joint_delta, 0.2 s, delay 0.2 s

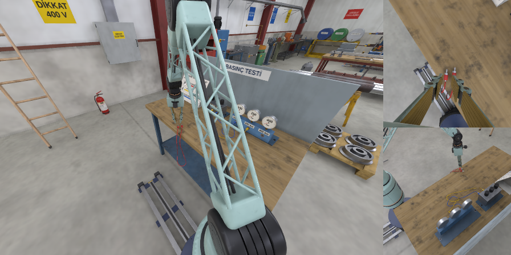R joints 22 41 99 -4 33 21, 797 -329 90, 9 -8 -99, -65 -76 0, 30. Torso joints 155. Base. Camera 46 154 716, 60 -50 -62, -65 -76 0

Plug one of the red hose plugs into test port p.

R499512509501479497495 B500500500
